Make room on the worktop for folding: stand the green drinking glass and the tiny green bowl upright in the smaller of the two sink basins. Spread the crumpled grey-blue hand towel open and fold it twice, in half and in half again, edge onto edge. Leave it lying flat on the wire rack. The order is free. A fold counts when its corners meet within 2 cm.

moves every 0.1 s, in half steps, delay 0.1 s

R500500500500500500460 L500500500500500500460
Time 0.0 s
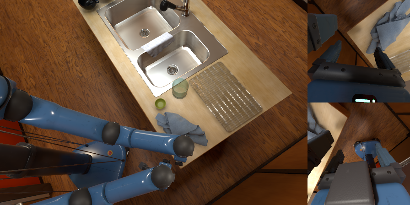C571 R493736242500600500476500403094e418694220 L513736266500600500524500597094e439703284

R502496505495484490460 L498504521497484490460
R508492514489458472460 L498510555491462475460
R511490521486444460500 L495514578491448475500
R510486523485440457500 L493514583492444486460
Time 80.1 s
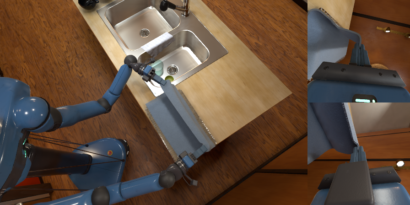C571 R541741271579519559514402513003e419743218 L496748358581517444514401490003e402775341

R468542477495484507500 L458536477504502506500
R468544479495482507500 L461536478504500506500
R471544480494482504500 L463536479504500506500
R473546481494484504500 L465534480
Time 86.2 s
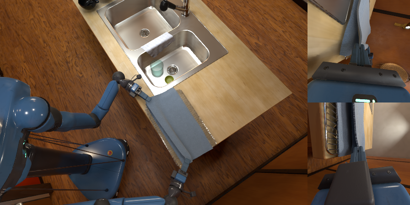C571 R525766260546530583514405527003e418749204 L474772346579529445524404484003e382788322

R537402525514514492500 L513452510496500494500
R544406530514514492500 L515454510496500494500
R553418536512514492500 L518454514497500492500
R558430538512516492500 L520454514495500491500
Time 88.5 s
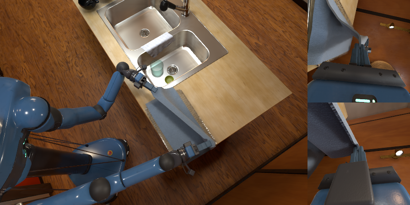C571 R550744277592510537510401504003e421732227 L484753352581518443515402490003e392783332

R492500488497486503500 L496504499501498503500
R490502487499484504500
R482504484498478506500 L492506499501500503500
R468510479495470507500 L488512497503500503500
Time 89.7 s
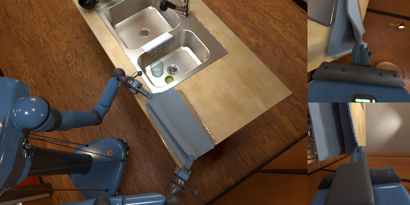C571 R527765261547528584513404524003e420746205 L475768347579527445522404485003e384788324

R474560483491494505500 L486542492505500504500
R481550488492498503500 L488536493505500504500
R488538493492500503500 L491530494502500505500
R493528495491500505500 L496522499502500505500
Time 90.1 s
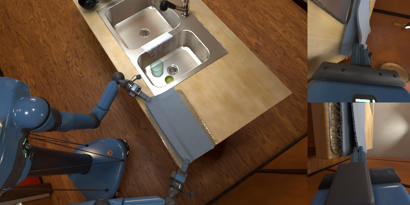C571 R523776258544534583516406530003e417750203 L473777345578531446525405482003e381789320

R496516499492500503500 L498512499503500503500
R498508499
R498506499
L500500500
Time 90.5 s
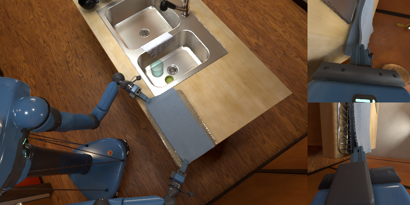C571 R522778258544537582517407533003e417750203 L473778345578532446527405481003e380789319

hold
hold
R500498500500500500514 L499498502500500500514
hold
R500500500 L500500500
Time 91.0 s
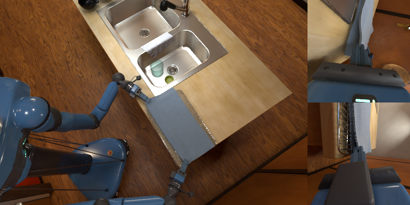C571 R522778258544537582517407533006e417750203 L473778345578532446526405481003e380789320

hold
hold
hold
hold
R499498502 L501496498
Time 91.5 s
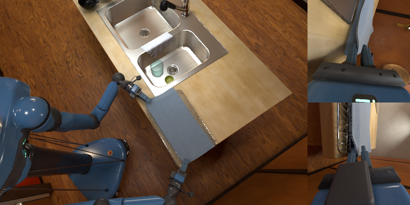C571 R522778258544537582517407533017e417750203 L473778345578533446527405481017e380789320

R501494503 L501492498
R501492503 L503492499
R498492495 L494492504
R486492475 L476492516
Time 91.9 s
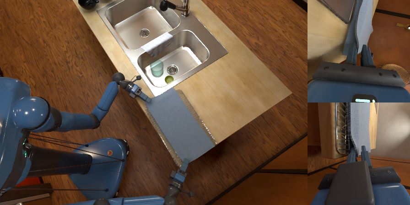C571 R522777258544537582517407533017e417750203 L472777345578533446527405481017e381789320

R475486464503502499513 L469492524503502503517
R461478474508506497500 L480494524509506510500
R449470493513512494525 L496498520514510518500
R441464520518516492500 L515504517516512524500
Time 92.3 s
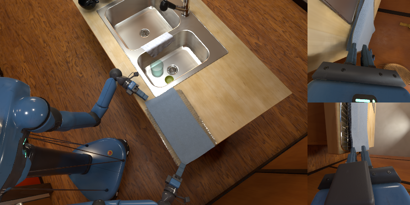C571 R514772253549532581517405527020e406764201 L468776351572542445533409474017e383787325

R436466548521514495500 L525506514520514525500
R436480576519510505500 L525508514522514526500
R440490592517506511500 L521512513517512522500
R442496598516504513500 L512522507510506513500
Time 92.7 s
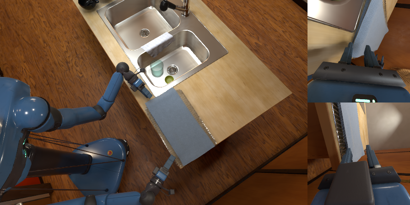C571 R500768268555522580521403513042e392776207 L474778354557562446545421458034e394782333

R442498598516502513500 L504524501504502506500
R440496597516502513500
R441496595516504513500 L498502499
R441496595516504513500
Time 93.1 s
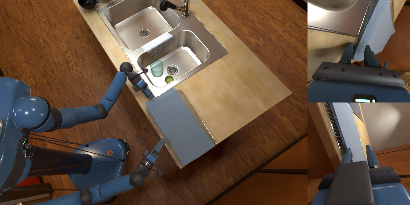C571 R488767290556518581531405500042e384780214 L474781354555564447547423456034e395782333

R441498595516502515500
R443498596516502515500
R443498596515504512500
R441498595515504512500
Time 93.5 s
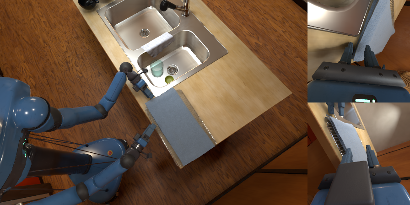C571 R475767312556514582541410487042e378781221 L474781354555564447547423456034e394782333

R450498579513502511500
R476498540508500507500
R494498509
hold
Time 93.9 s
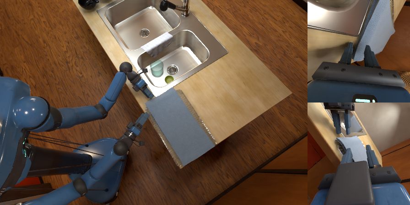C571 R468766322556512582546413481042e376780225 L474781354555564447546423456034e394782333

hold
hold
L512492498507486509516
L523488496513472520526
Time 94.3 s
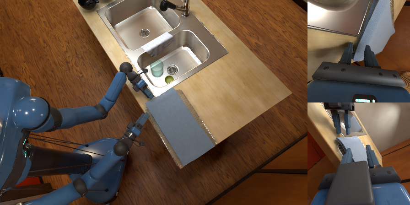C571 R468766322556512582546413481042e376780225 L475781354556567451551426456034e395782332

L522492494516468524500
R501500498 L517500494516468524500
L514506497515470523500
L509510499513472520500
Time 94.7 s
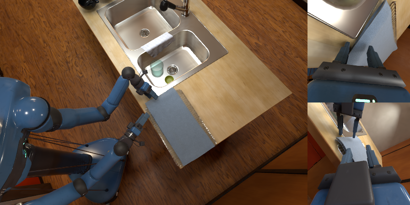C571 R469766322556512582546413481042e376780225 L479780352552580470570440462058e399781330

L506510500508484512500
L506510496
L507508494
L510504491
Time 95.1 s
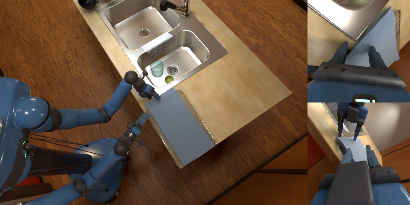C571 R468766322556512582546413481042e376780225 L481782352549585480578447467060e401781327

L513504488
L516506487498500499500
R503500499 L514504491
L512504492
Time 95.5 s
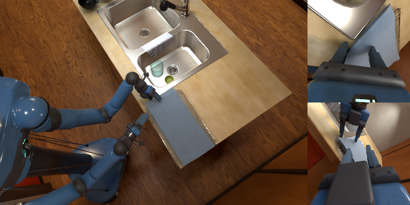C571 R468766322556512582546413481042e376780225 L483782350548585480579448467061e402781327

L509500493497502492500
L504496495494504487495
L498492499490508481500
R500500500 L496486500488512476490
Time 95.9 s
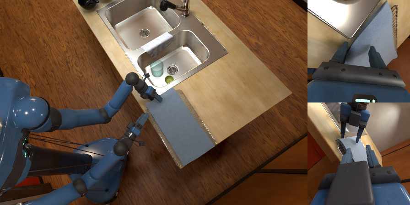C571 R469766322556512582546413481042e376780225 L484781349554580475573440467060e400782326

L493484502489516474500
L491484501489518474484
L491486501486518475500
L493488502485516479500
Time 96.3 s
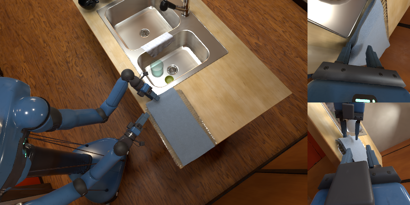C571 R468766322556512582546413481042e376780225 L482778349563567462557426465044e396783327

L497492501492510488500
L500498500
hold
hold
hold
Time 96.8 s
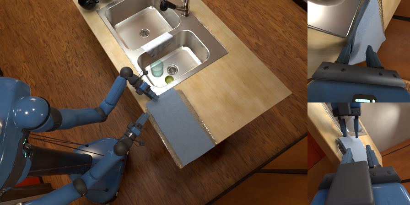C571 R468766322556512582546413481042e376780225 L481777350566560455550420465044e394783329

hold
L500500500
L500502500
hold
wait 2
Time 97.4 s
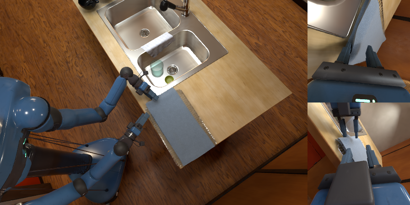C571 R468766322556512582546413481042e376780225 L481778350565561455550420465044e394784329

L491498507497498497497
L482500514495494491494
L472502517494492487500
L464502514493488484500
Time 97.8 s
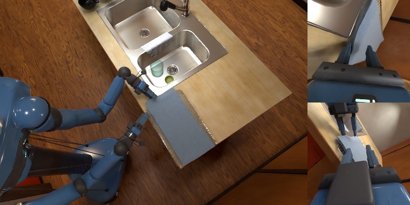C571 R469766322556512582546413481042e376780225 L478778352570555455546417470038e389785327

L454502501490484481500
L446502483489484479500
L445504465489484479500
L447506453489484479500
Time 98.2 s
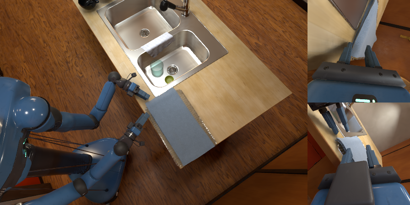C571 R468766322556512582546413482042e376780225 L467779349583540461536408482038e375791314

L463506451490486483500
L485506457492490486500
L504508463
L516508470
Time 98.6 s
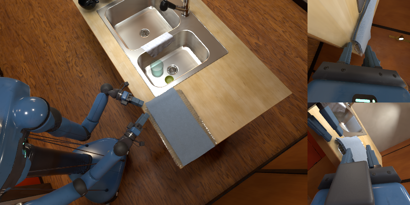C571 R468766322556512582546413481042e376780225 L462780340589529466527404489038e365792300

L520504482
L519502495
L518504503
L515504506
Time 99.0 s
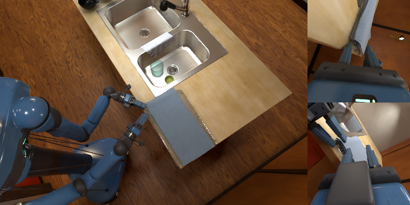C571 R468766322556512582546413481042e376780225 L466781338589529466527404489037e365792301

L512504507
L510504506
L507502509
L505500510
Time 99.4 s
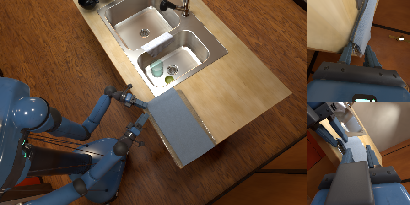C571 R468766322556512582546413481042e376780225 L467781339589529466527404490038e366792302

L503496510
L501490509
L500486506500500496500
L500484504497500492500
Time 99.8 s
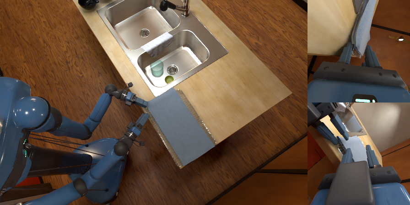C571 R469766322556512582546413482042e376780225 L468779341590528466526404490038e368792304

L502484505495500490500
R500500500 L502486507496500488500
L502492505
hold
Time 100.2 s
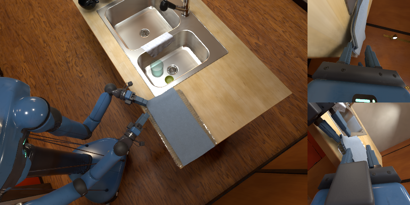C571 R468766322556512582546413481042e376780225 L468776342591521465520402493038e368792304

hold
hold
L507502505501502503496
L515506510502504507500
L523506513505506510500
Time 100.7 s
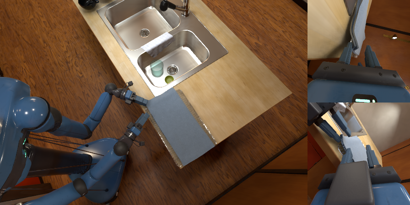C571 R468766322556512582546413481042e376780225 L469777343591523464521403492038e370792307

L525502514506508513500
L525500512505510510500
L526498510503512508500
L523496507503512508500
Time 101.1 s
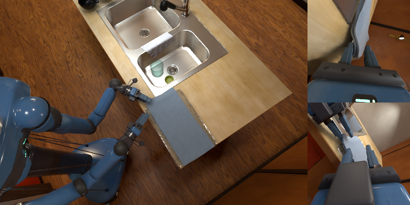C571 R469766322556512582546413481042e376780225 L475777345586531459528405487034e378790315

L518494503505510509500
L513496499503506508500
L510498497502504505500
L505498498
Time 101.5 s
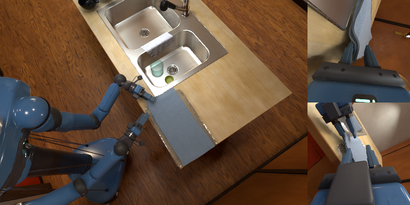C571 R469766322556512582546413481042e376780225 L479777346581537454532407482034e383789320

hold
hold
L500498500500500500466
hold
hold
